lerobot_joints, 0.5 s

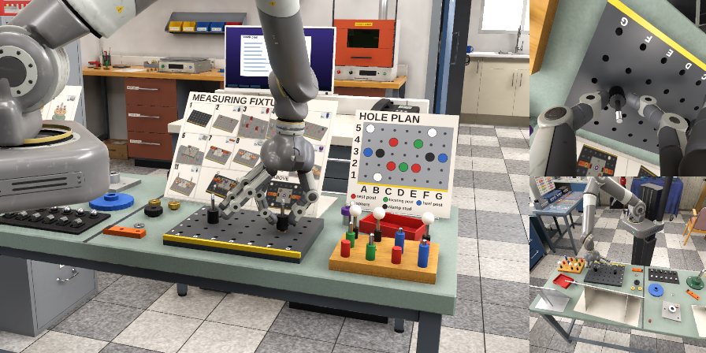R joints 18 49 37 107 -52 48 -132, 556 103 36, -6 2 -100, -94 33 7, 19, tips 0 -23 176, 30 122 159, 0 19 177, -30 122 160. Torso joints 863. Base. Camera -22 -921 440, 45 86 -26, 89 -46 1
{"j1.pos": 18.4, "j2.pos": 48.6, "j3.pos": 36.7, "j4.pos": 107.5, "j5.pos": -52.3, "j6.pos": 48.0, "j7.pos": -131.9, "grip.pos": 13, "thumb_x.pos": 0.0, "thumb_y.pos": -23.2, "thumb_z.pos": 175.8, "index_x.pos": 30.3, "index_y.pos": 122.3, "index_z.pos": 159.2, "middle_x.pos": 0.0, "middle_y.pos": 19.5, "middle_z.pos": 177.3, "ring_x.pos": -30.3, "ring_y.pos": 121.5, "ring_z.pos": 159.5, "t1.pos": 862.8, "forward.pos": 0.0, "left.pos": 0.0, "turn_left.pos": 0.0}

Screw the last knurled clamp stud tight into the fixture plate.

{"j1.pos": 15.6, "j2.pos": 46.1, "j3.pos": 31.6, "j4.pos": 108.9, "j5.pos": -44.3, "j6.pos": 42.3, "j7.pos": -103.1, "grip.pos": 2, "thumb_x.pos": 0.0, "thumb_y.pos": -3.4, "thumb_z.pos": 168.0, "index_x.pos": 30.3, "index_y.pos": 107.0, "index_z.pos": 169.8, "middle_x.pos": 0.0, "middle_y.pos": -6.9, "middle_z.pos": 165.7, "ring_x.pos": -30.3, "ring_y.pos": 106.5, "ring_z.pos": 170.0, "t1.pos": 862.8, "forward.pos": 0.2, "left.pos": 0.0, "turn_left.pos": 0.0}
